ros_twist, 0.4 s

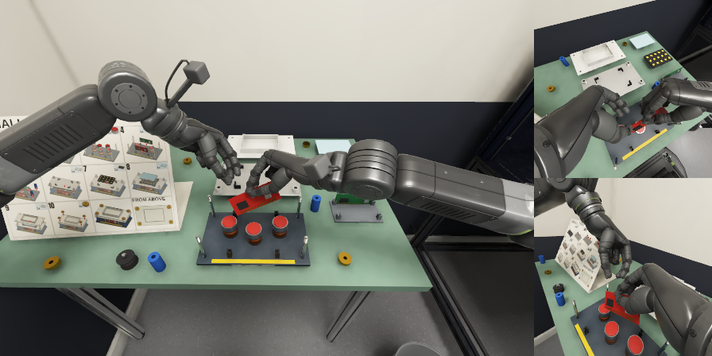R 462 29 170, -5 62 -78, 83 46 31, 0, tips 17 43 123, 24 51 125, 6 49 124, -10 43 56, -22 42 51. L 486 80 192, -36 -47 -81, -93 17 31, 20, tips 15 -29 124, 24 -64 125, 6 -65 125, -10 -40 66, -21 -40 59. Base. Head 1 35. Camera 141 -1 491, 75 1 -66, 1 -100 0

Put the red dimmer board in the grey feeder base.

right_twist: {linear: {x: 0.000, y: 0.002, z: 0.000}, angular: {x: 0.00, y: 0.00, z: 0.00}}
right_gripper: {position: 0.000}
right_thumb: {thumb_x: -0.003, thumb_y: 0.003, thumb_z: 0.000}
right_index: {index_x: 0.000, index_y: 0.000, index_z: 0.000}
right_middle: {middle_x: -0.001, middle_y: 0.003, middle_z: 0.003}
right_ring: {ring_x: 0.000, ring_y: 0.000, ring_z: 0.000}
right_little: {little_x: 0.000, little_y: 0.000, little_z: 0.000}
left_twist: {linear: {x: 0.001, y: 0.001, z: -0.001}, angular: {x: 0.00, y: 0.00, z: 0.00}}
left_gripper: {position: 0.020}
left_thumb: {thumb_x: 0.000, thumb_y: 0.000, thumb_z: 0.000}
left_index: {index_x: 0.000, index_y: -0.003, index_z: 0.000}
left_middle: {middle_x: 0.000, middle_y: 0.000, middle_z: 0.000}
left_ring: {ring_x: 0.000, ring_y: 0.000, ring_z: 0.000}
left_little: {little_x: 0.000, little_y: 0.000, little_z: 0.000}
cmd_vel: {linear: {x: -0.030, y: 0.087}, angular: {z: 0.002}}
head: {pan: 0.00, tilt: 0.00}
